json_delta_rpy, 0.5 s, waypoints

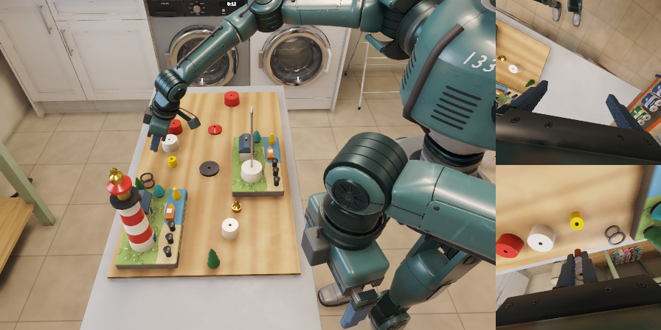R 648 -344 936, 36 -11 -93, 29 96 0, 14. L 420 240 1148, 0 0 -100, 0 100 0, 110. Base. Camera 582 422 1595, -18 -67 -72, -96 27 -1

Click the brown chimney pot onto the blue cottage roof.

{"right": {"position": {"x": -162.3, "y": 16.8, "z": 44.6}, "rotation": {"roll": 0.1, "pitch": 0.2, "yaw": -0.1}, "grip": 0.00}, "left": {"position": {"x": -0.2, "y": -0.1, "z": 0.6}, "rotation": {"roll": 0.0, "pitch": -0.1, "yaw": 0.0}}, "base": {"forward": -0.1, "left": -0.1, "turn_left": 0.0}}
